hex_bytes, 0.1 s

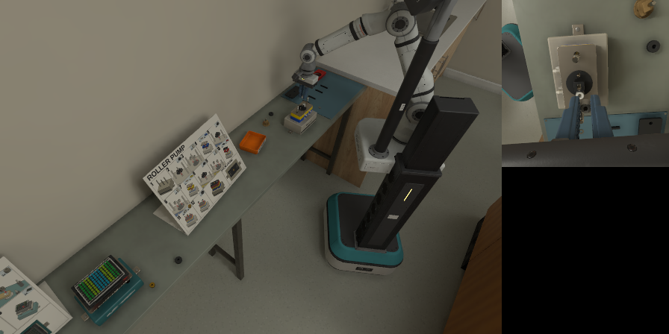R 257 895 1252, 0 100 1, -78 0 62, 12. Base. Camera 1947, 0 75 66, 100 0 0

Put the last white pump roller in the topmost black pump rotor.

84F7E08178037FF80DFFC800800800
